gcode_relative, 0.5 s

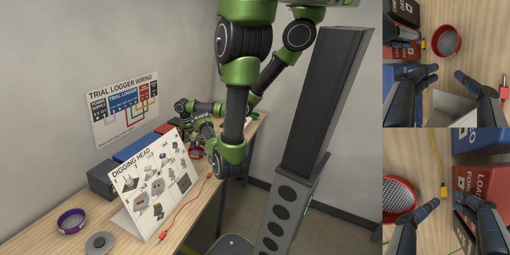R 565 -63 71, 31 2 -95, 92 23 31, 24, tips 0 -21 145, 12 20 146, -12 19 146. L 395 -8 109, 51 -20 -83, -86 -10 -50, 30, tips 0 24 145, 12 -23 147, -12 -23 147. Base. Camera -225 757 766, 58 -66 -47, -74 -67 4

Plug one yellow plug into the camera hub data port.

T1 G91 G1 X4.4 Y0.1 Z-36.2 A0.5 B-1.6 C-1.2 S25.4
T1 M100 (middle) 0.0 0.8 1.0
T2 G91 G1 X0.0 Y0.0 Z0.0 A0.0 B0.0 C0.0 S29.9
M100 (base) -0.3 -0.1 0.0
